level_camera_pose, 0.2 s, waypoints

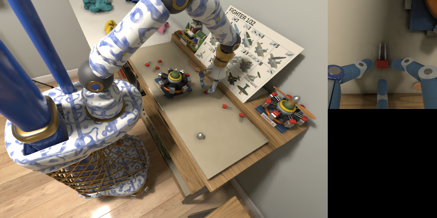R 287 550 569, -1 100 0, 4 0 100, 35, tips 0 -26 147, 22 13 147, -22 13 147. Base. Camera 1451, 8 80 60, 99 -10 0
R572637392499600500504500600035t500500500i500500500m500500500 B500500500

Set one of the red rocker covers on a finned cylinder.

R572638392500600500504500600035m499500500
